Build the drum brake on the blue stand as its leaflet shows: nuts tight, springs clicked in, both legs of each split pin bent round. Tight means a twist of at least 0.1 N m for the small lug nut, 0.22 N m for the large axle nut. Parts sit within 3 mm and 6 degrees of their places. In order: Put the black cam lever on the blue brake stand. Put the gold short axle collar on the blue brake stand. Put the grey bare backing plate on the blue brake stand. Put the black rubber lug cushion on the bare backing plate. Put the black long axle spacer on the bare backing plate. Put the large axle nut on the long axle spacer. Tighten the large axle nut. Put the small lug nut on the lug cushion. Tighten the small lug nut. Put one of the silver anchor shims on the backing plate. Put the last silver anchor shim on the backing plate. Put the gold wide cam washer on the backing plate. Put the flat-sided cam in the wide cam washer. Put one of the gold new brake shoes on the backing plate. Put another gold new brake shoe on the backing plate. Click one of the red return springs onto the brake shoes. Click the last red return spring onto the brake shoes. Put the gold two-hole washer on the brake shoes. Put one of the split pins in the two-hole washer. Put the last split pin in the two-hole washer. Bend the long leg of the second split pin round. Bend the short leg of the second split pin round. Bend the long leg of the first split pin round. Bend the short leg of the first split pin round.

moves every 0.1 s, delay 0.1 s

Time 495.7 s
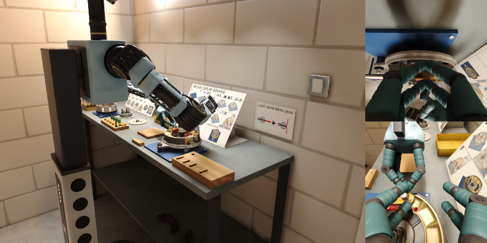C518 R498608592450556566580500560054t519465631i519535631m481535631r481466631e502569482 L482616595546564438580500560000t519504631i519494631m481494630r481505631e386555640

R500500499
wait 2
R497499497
R494499495
R492500494
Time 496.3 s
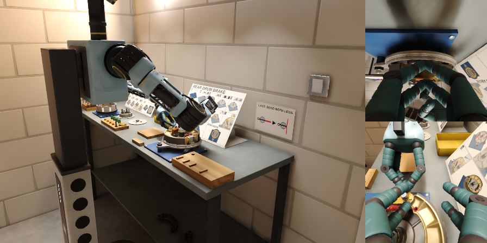C518 R497608591450556566580500560054t519465631i519535631m481535631r481466631e502570482 L482616595546564438580500560000t519504631i519494631m481494630r481505631e386555640

R491500493r500499500
R493500495 L500501498
Rr500495500
Rr500492501
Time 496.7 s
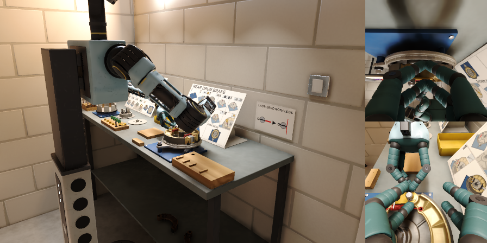C518 R496608590451556567580499560054t519465631i519535631m481535631r481472630e502570480 L482616595546564438580500560000t519504631i519494631m481494630r481505631e385555640

Rr500490501
Rr500488501
Rr500487501
Rr500485501
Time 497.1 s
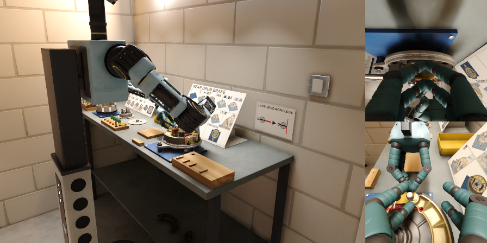C518 R496608590450556567580499560054t519465631i519535631m481535631r481471630e502570480 L482616595546564438580500560000t519504631i519494631m481494630r481505631e385555640

Rr500484501
R497500499r500484501
R495500499r500483501
R494500499r500482500
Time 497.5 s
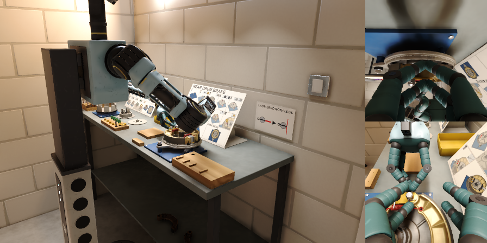C518 R496608590451556567580499560054t519465631i519535631m481535631r481470631e502570480 L482616595546564438580500560000t519504631i519494631m481494630r481505631e385555640

Rr500481500
Rr500480500
Rr500479500
Rr500478500
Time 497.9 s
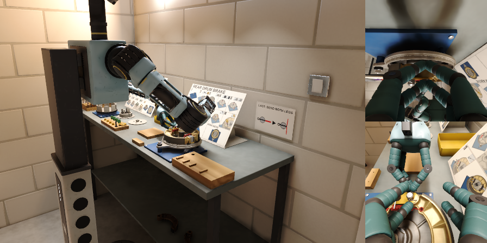C518 R496608590451556566580499560054t519465631i519535631m481535631r481468631e502570480 L482616595546564438580500560000t519504631i519494631m481494630r481505631e385555640

Rr500478500
hold
Rr500479499
Rr500479499
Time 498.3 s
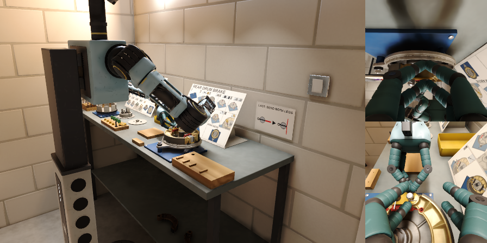C518 R496608590451556567580499560054t519465631i519535631m481535631r481466631e502570480 L482616595546564438580500560000t519504631i519494631m481494630r481505631e385555640

hold
R495500499r500478499
R494500500
R493500500
hold
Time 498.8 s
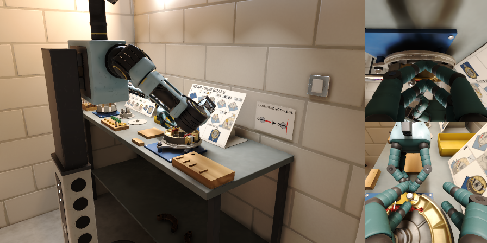C518 R496608590451556567580499560054t519465631i519535631m481535631r481466631e502570480 L482616595546564438580500560000t519504631i519494631m481494630r481505631e385555640

Rr500477499
hold
Rr500477498
Rr500476498
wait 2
R493501501499500502500
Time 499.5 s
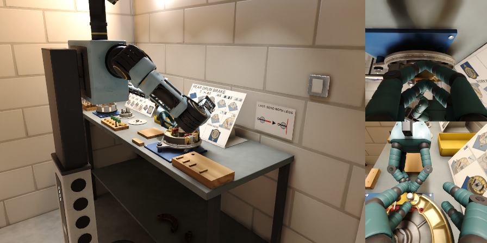C518 R495608590451556566580499560054t519465631i519535631m481535631r481466631e502570480 L482616595546564438580500560000t519504631i519494631m481494630r481505631e385555640

R492501501r500475499
R492501502
R492501501500500502500
Rr500474498
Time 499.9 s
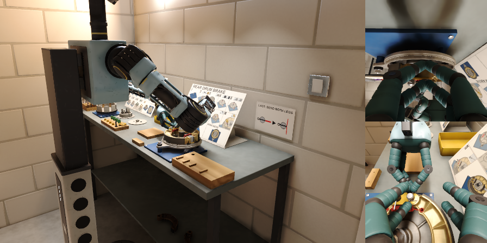C518 R495608590450557565579500561054t519465631i519535631m481535631r481467631e502570481 L483616595546564439580500560000t519504631i519494631m481494630r481505631e385555640

Rr500473498
hold
hold
R491501502r500472498 L499501498
R491501503501502502500r500471498
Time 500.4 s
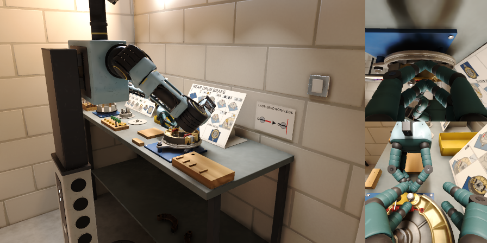C518 R495608590450556565579500561054t519465631i519535631m481535631r481467630e502570481 L483616595546564438580500560000t519504631i519494631m481494630r481505631e385555640

hold
hold
Rr500470498
hold
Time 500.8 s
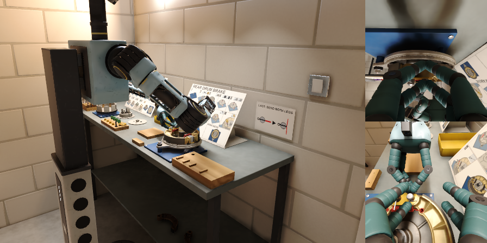C518 R495608591450556566580500560054t519465631i519535631m481535631r481467631e502570481 L483616595546564439580500560000t519504631i519494631m481494630r481505631e385555640

hold
R490501502r500469498
R490501503
R489501503501501501500r500468498
R488501504
L498500498
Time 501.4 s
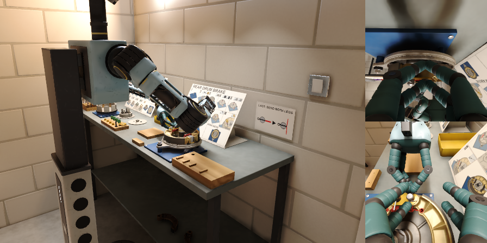C518 R495608591450556566580500560054t519465631i519535631m481535631r481467631e502570481 L483616595546564439580500560000t519504631i519494631m481494630r481505631e385555640

Rr500468497
L498501498
Rr500489499
Rr500506501 L499502499500500500500
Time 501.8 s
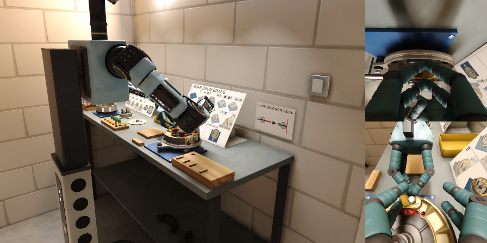C518 R493608591449556566580501561054t519465631i519535631m481535631r481441630e501571481 L482616595546564439580500560000t519504631i519494631m481494630r481505631e385555640

Rr500516502
Rr500521502 L500502498
Rr500524501
Rr500527501
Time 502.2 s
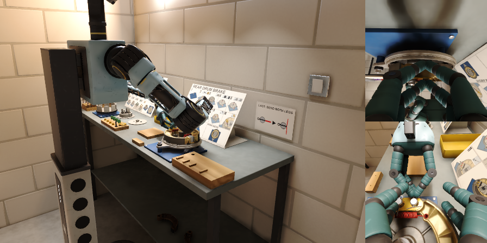C518 R492608591449555566580501560054t519465631i519535631m481535631r481445630e501571481 L482616595546564439580500560000t519504631i519494631m481494630r481505631e385555640

Rr500529500
R502500501r500528499
R502497500501501500500r500530499
R502494497r500531498
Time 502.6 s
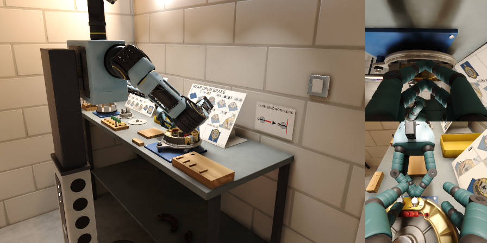C518 R492608591449555566580502560054t519465631i519535631m481535631r481461631e501570481 L482616595546564439580500560000t519504631i519494631m481494630r481505631e385555640

R500491493503501501500r500515499
R498489485504501502500r500495501 L500502498
R495492477507500504500r500489502e497500475
R493494473508500505500r500489501 L500501498
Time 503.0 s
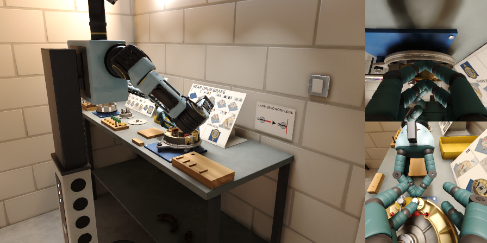C518 R492605588449552568580501560054t519465631i519535631m481535631r481472631e501570476 L482616595546564438580500560000t519504631i519494631m481494630r481505631e385555640

R493497472509500506500
R493498475508500505500
hold
R497500491503500502500
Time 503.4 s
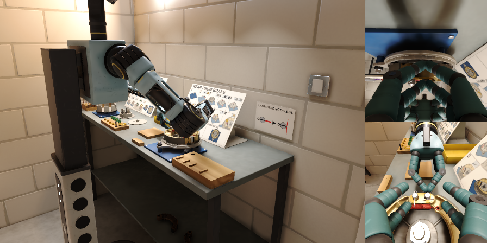C518 R490604580446543573581500559054t519465631i519535631m481535631r481465631e498571467 L482616595546564438580500560000t519504631i519494631m481494630r481505631e385555640

hold
L500502498
hold
R500499500
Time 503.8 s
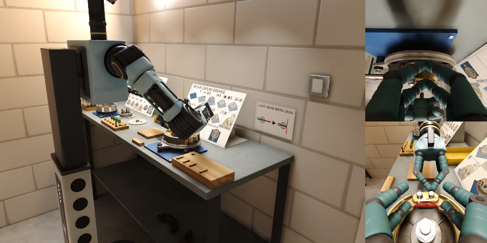C518 R490604580446542573581500559054t519465631i519535631m481535631r481465631e498571466 L482616595546564438580500560000t519504631i519494631m481494630r481505631e386555640

R505500508497500498500
R510501519494500495500
R515503527491499493500
R517505530490500492500
R513507523492500493500
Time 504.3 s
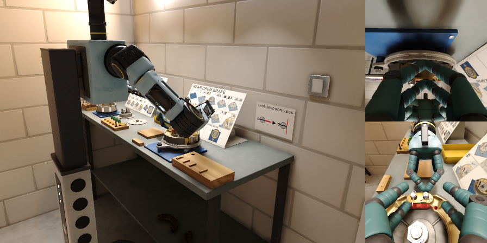C518 R493605587448550569580501560054t519465631i519535631m481535631r481465631e501570475 L482616595546564438580500560000t519504631i519494631m481494630r481505631e386555640

R507509513
R503508504497500498500
hold
hold
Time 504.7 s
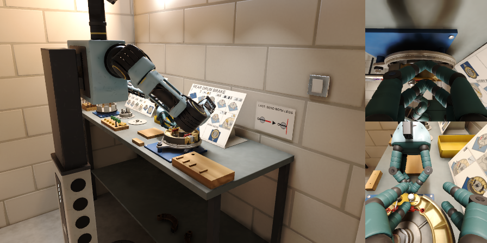C518 R495607590450555567580500560054t519465631i519535631m481535631r481465631e502570480 L482616595546564438580500560000t519504631i519494631m481494630r481505631e385555640

hold
hold
R498501501
R496502503
R493502505
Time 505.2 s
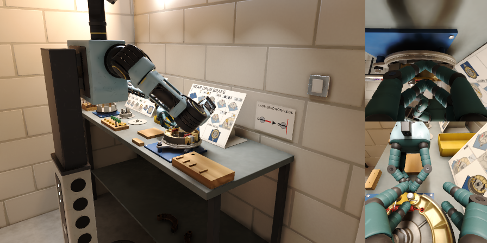C518 R495608591450555566580501560054t519465631i519535631m481535631r481465631e502570480 L482616595546564438580500560000t519504631i519494631m481494630r481505631e385555640

R492501505
R493501505r500500501
Rr500499501
R495501504501501500500
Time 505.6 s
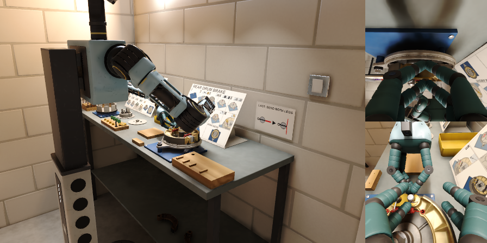C518 R494608591449556566580501561054t519465631i519535631m481535631r481467630e502570481 L482616595546564439580500560000t519504631i519494631m481494630r481505631e385555640

Rr500498502 L499501498
R495501504r500497502
hold
hold
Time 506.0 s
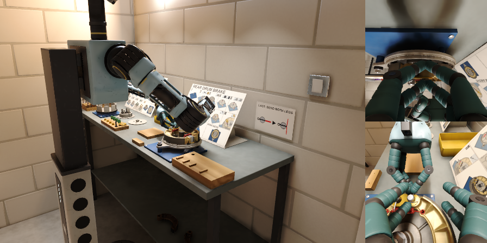C518 R494608591449556566580501561054t519465631i519535631m481535631r481466630e502570481 L482616595546564439580500560000t519504631i519494631m481494630r481505630e385555640

Rr500497502
Rr500496502
R494501506
R494501507502502499500
hold
Rr500496502
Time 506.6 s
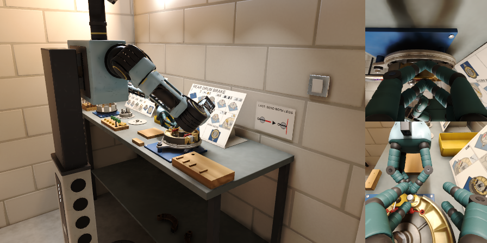C518 R495608591450556566580500560054t519465631i519535631m481535631r481465631e502570482 L483616594546564439580500560000t519504631i519494631m481494630r481505630e385555640

Rr500496502 L499502499
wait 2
R492502507501502501500 L499501500
R491502508
hold
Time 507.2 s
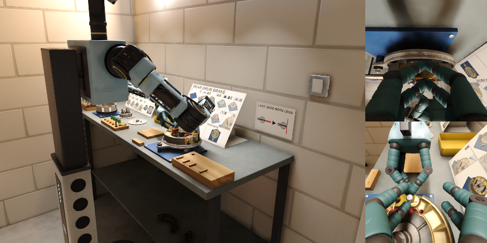C518 R495608591450556566580500561054t519465631i519535631m481535631r481465631e502570482 L483616594546564439580500560000t519504631i519494631m481494630r481505630e385555640

Rr500496502
L498502500
hold
hold
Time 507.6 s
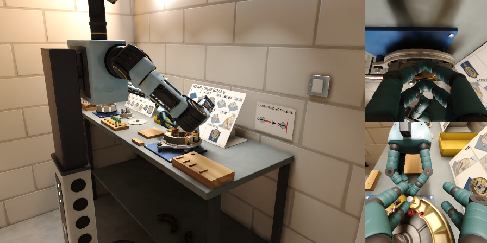C518 R494608592450556566580500560054t519465631i519535631m481535631r481462632e502570482 L483615594546564439580500560000t519504631i519494631m481494630r481505630e385555640

Rr500500502 L498502500
Rr500503501
Rr500506500
Rr500508499
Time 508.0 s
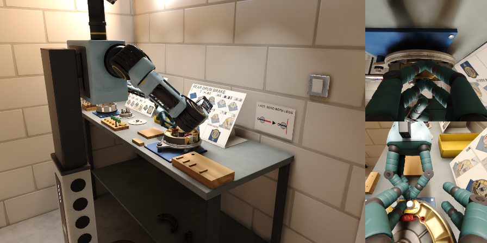C518 R492609593450556567580500559054t519465631i519535631m481535631r481457633e501570483 L482616595546564439580500560000t519504631i519494631m481494630r481505631e385555640

R500498498r500510499 L500502498
R502495496r500511499
R503492493501500501500r500512499
R502489489502500502500r500512498 L500501498
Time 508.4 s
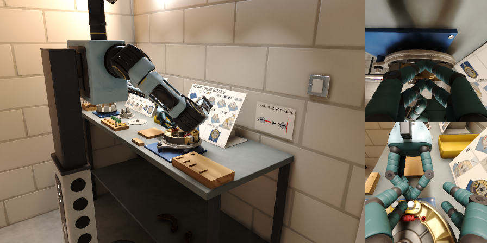C518 R493607592450555567581500559054t519465631i519535631m481535631r481463632e502570481 L482616595546564438580500560000t519504631i519494631m481494630r481505631e385555640

R499490482504500503500r500511498
R494492475507500504500r500505499 L499501498
R491495470509500505500r500497500
R489497467510500506500r500495501
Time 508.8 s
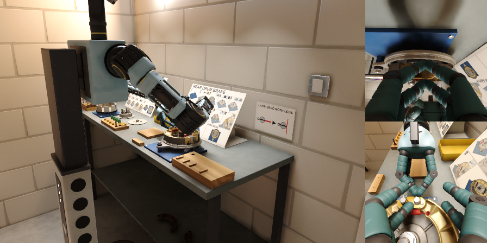C518 R491604585449548571581500559054t519465631i519535631m481535631r481469631e500571473 L482616595546564438580500560000t519504631i519494631m481494630r481505631e385555640

R491497473508500506500 L500502498
R494498482r500497500
hold
R498500497501499501500
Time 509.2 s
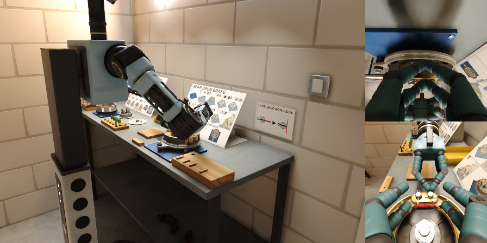C518 R489604580447542574581500559054t519465631i519535631m481535631r481465631e497572466 L482616595546564438580500560000t519504631i519494631m481494630r481505631e385555640

hold
hold
L499497499
L498495499
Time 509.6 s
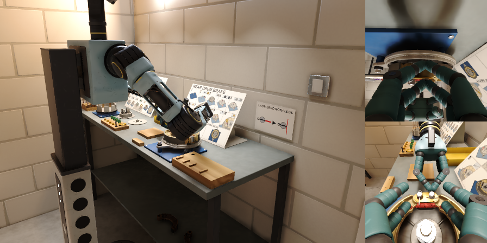C518 R489604580446542573581500559054t519465631i519535631m481535631r481465631e497572466 L482616595546564438580500560000t519504631i519494631m481494630r481505631e385555640

L495493497
L492493495
L488495492
L486497489
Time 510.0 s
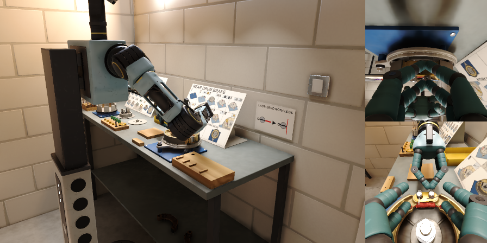C518 R489604580446542573581500559054t519465631i519535631m481535631r481465631e497572466 L481614594546564439580500560000t519504631i519494631m481494630r481505631e384554641

L486500488
L488502489
L493502492
L496501495
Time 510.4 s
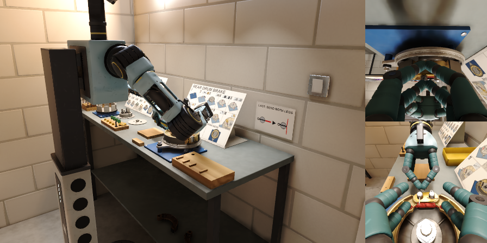C518 R489604580446542573581500559054t519465631i519535631m481535631r481465631e497572466 L477614591546564439580500560000t519504631i519494631m481494630r481505631e381553641

hold
hold
hold
hold
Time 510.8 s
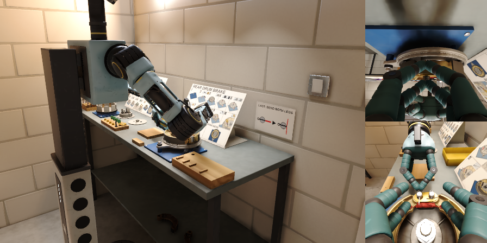C518 R489604580446542573581500559054t519465631i519535631m481535631r481465631e497572466 L476614590546564439580500560000t519504631i519494631m481494630r481505631e381553641

hold
L500500499
L500501499
L500502499
